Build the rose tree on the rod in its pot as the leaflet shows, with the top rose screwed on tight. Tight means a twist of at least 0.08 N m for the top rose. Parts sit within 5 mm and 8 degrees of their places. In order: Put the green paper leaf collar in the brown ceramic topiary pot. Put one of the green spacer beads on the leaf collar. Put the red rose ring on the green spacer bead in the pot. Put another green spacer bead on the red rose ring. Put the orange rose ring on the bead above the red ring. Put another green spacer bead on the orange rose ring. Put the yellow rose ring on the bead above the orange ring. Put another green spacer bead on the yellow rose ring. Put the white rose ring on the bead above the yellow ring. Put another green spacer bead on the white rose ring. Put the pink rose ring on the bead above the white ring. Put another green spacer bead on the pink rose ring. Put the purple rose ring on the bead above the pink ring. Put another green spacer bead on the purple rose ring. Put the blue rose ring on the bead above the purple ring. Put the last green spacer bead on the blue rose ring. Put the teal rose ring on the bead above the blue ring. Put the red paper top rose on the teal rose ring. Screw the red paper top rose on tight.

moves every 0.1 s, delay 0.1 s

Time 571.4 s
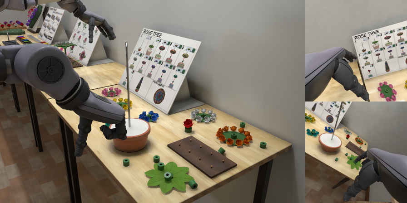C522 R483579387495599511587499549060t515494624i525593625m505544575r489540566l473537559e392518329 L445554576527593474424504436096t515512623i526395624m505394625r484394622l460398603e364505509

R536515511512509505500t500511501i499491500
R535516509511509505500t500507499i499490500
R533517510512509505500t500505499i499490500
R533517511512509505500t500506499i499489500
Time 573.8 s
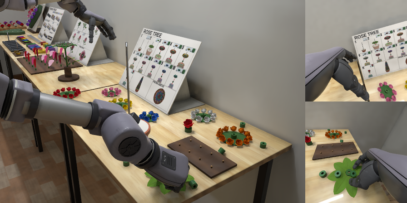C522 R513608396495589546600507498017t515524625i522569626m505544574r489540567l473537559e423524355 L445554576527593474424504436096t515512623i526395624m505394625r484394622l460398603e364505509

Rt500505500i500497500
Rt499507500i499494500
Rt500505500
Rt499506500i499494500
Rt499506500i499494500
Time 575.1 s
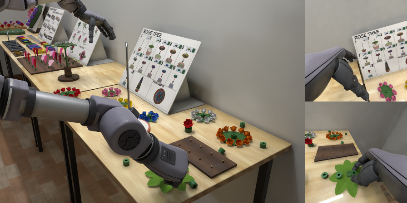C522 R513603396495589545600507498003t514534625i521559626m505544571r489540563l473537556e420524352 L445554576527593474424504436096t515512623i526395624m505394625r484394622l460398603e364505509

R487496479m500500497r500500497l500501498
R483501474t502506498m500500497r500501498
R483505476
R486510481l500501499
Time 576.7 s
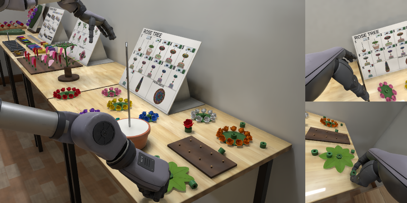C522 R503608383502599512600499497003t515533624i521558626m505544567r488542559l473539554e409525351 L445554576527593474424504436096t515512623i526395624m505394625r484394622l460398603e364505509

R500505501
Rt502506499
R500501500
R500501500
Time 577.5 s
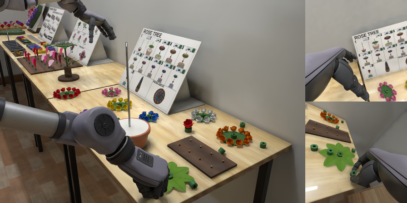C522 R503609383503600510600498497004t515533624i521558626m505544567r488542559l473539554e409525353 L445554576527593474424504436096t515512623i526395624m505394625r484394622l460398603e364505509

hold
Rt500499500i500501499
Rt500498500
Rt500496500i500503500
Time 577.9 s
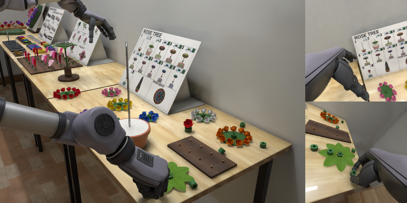C522 R503609383503600510600498497005t515532624i522561625m505544567r488542559l473539554e409525353 L445554576527593474424504436096t515512623i526395624m505394625r484394622l460398603e364505509

Rt500492500i501507500m500500502r500499502l500499502
R499501500t500489500i501508500m500500505r500499504l500499504
Rt500489500m500500506r500499505l500499504
Rt499491500i500502500r500499504l500500503
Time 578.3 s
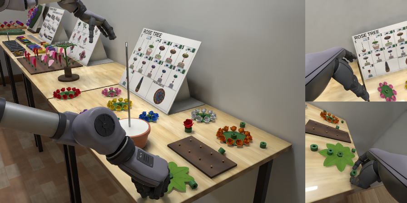C522 R503609383503600510600498497017t515524624i522568625m505544571r489541563l473538557e409525353 L445554576527593474424504436096t515512623i526395624m505394625r484394622l460398603e364505509

Rm500500503r500499503l500500502
hold
Rt500498500
Rt500499501r500500501
hold
Rt500500501
R499500500
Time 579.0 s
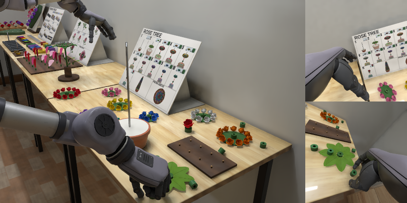C522 R503609383502600510600498497020t515521625i522569625m505544574r489540566l473538559e409525353 L445554576527593474424504436096t515512623i526395624m505394625r484394622l460398603e364505509

R500493499502498500500t500501500
R501485500505496501500t500501500
R504484504507494502500t500503500l500500501
R506488511508492503500 L500500500
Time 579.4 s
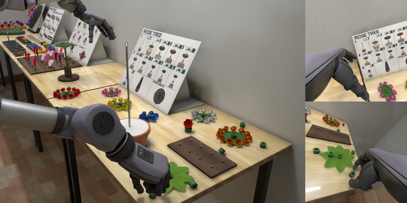C522 R504604384499598517600500504018t515523625i522569625m505544574r489540566l473538559e409525349 L445554576527593474424504436096t515512623i526395624m505394625r484394622l460398603e364505509

R507492518509491504500
R508495522510490504500
R508497525510488505500
R508498525510488505500
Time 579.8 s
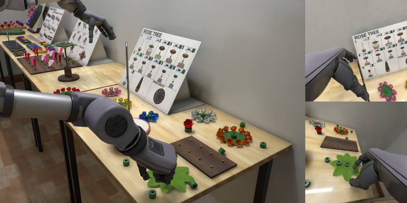C522 R506602395489595530598505521017t515524625i522569625m505544574r489540566l473538560e416524349 L445554576527593474424504436096t515512623i526395624m505394625r484394622l460398603e364505509

R509498524510489505500
R509498524510489505500
R507502521507492503500
R504507517504496502500
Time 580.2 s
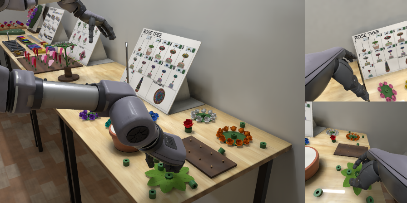C522 R509602405479589540594507535017t515524625i522569625m505544574r489540566l473538560e426523353 L445554576527593474424504436096t515512623i526395624m505394625r484394622l460398603e364505509

R501512510
R501513503
R500513500
R500512500
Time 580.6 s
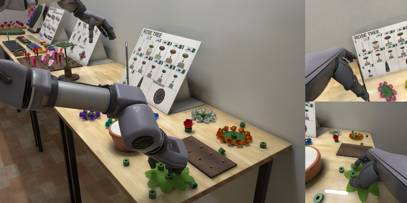C522 R509607407478589540593507535017t515524625i522569625m505544574r489540566l473538560e430522358 L445554576527593474424504436096t515512623i526395624m505394625r484394622l460398603e364505509

R500507501
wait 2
Rt499503500i500501501
Rt500506500i500498501
Ri500497501
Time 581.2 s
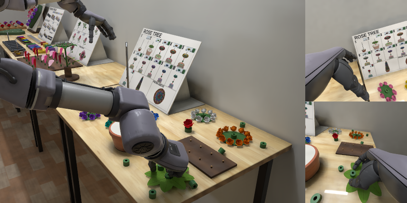C522 R510608407478589540593507535017t516523625i522566625m505544574r489540566l473538560e431522359 L445554576527593474424504436096t515512623i526395624m505394625r484394622l460398603e364505509

Rt499508499i499496500
Rt499508499i499494500
Ri500494499
Rt499505500i499494500
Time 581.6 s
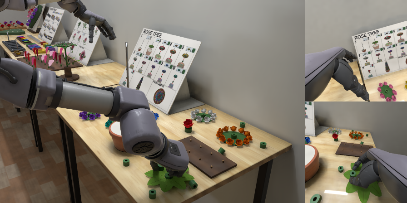C522 R510608407478589540593507535008t516530625i522562626m505544574r489540566l473538560e431522359 L445554576527593474424504436096t515512623i526395624m505394625r484394622l460398603e364505509

R498502499t499505500i499494500
R498496499t499502499i500499499
R496490498t500506498i500495498m500500499r500500499l500500499
R491488495t501510497i499491496m500500497r500500497l500500497
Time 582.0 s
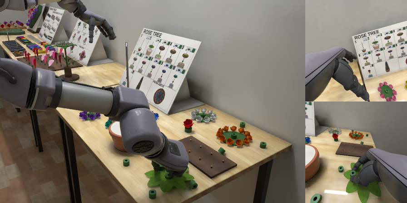C522 R509606407478589540593507535004t515532624i521559626m505544574r489540566l473538560e429522357 L445554576527593474424504436096t515512623i526395624m505394625r484394622l460398603e364505509

R483492490t502506498i500494498
R472497484t502504499i500495498m500500497r500500497
R466501481m500500497r500500497l500500498
R470508483t502506499i500494498m500500497l500500498
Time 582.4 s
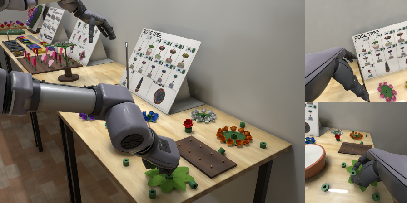C522 R500604402478589540593507535004t515532624i521558625m505544571r489540563l473538557e418523347 L445554576527593474424504436096t515512623i526395624m505394625r484394622l460398603e364505509

R479514489t501507498i499493498m500500497r500500497l500500498
R490510496t501506498i499494498m500500497r500501497l500500498
Rt501504499i500496499m500500497r500501498l500501498
R500500499m500500499r500501499
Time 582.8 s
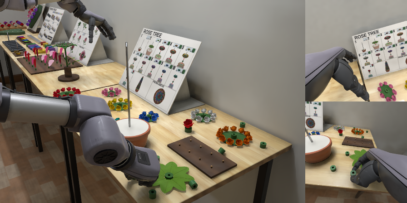C522 R492608398478589540593507535004t515533624i521558625m505544566r488541559l473538554e414523345 L445554576527593474424504436096t515512623i526395624m505394625r484394622l460398603e364505509

Rr500501500
R500500500
hold
R500501500
R500504500
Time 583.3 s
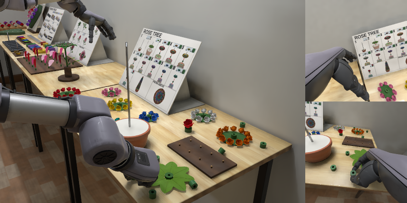C522 R492608397478589540593507535004t515532624i521559626m505544566r488542559l473539553e414523345 L445554576527593474424504436096t515512623i526395624m505394625r484394622l460398603e364505509

R500505500
R500505501
R500504500
Rt501505499m500500501r500500501l500500501
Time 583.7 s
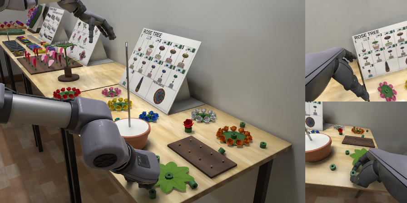C522 R493609397478589540593507535005t516532624i521558625m505544566r488542559l473539553e415523346 L445554576527593474424504436096t515512623i526395624m505394625r484394622l460398603e364505509

R499503501t500507498i499494498m500501500l500501500
Rt500508498i500493497m500501499r500500499
Rt500509497i499492497m500501498r500501498l500501498
Rt500505499i500497499m500500499r500500499l500500499
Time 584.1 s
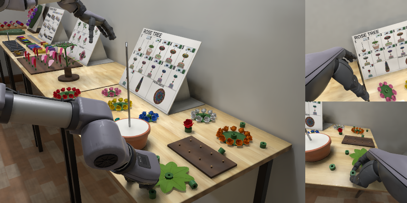C522 R493609397478589540593508535005t517531624i521557625m505545565r488542558l472540553e415523346 L445554576527593474424504436096t515512623i526395624m505394625r484394622l460398603e364505509

Rt500501500i500501500m500499501r500500501l500499501
Rt500499500
Ri500501500
Rt500499500i500501500
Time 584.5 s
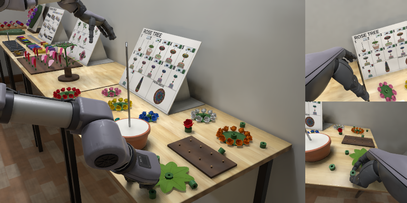C522 R493609397478589540593507535006t517530624i522559625m505544566r488542559l473539554e415524346 L445554576527593474424504436096t515512623i526395624m505394625r484394622l460398603e364505509

Rt500498500i500502500
Rt500494500i501506500m500500501
Rt499491500i501510500m500500504r500499504l500499503
Rt498491501i501511501m500500506r500499505l500499504
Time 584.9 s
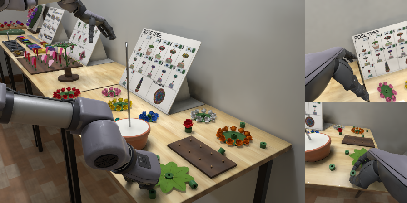C522 R493609397478589540593507535011t517527624i522563624m505544568r488542560l473539555e415524346 L445554576527593474424504436096t515512623i526395624m505394625r484394622l460398603e364505509

Rt497492500i501510501m500500505r500499505l500499504
Ri501508501m500500504r500499503
Rt498499500i501504501r500499502l500500502
Rt499505500i500499500
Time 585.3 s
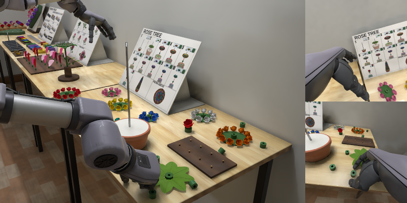C522 R493609398478589540593507535020t516521624i522569625m505544574r489540565l473538559e415524346 L445554576527593474424504436096t515512623i526395624m505394625r484394622l460398603e364505509

Rt500510499i500494499m500500498r500500499l500500499
Rt500514498i499490498m500500497r500500497l500500497
R499498500m500500497
R500490500t500511498i500495499m500500497r500500497l500500498
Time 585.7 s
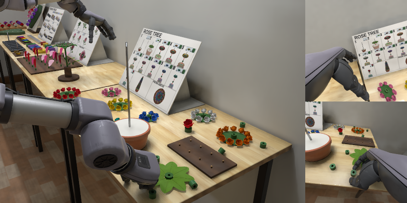C522 R493609397478589540593507535005t516532623i522560623m505544571r489540563l473538557e415524346 L445554576527593474424504436096t515512623i526395624m505394625r484394622l460398603e364505509

R505485500500498499500t499493501i501508502m500500503r500500503l500500503
R513485501500495500500t500490502i501509503
R523488504501492500500t500490502i501508502
R533492505500489500500t500497501i500502501
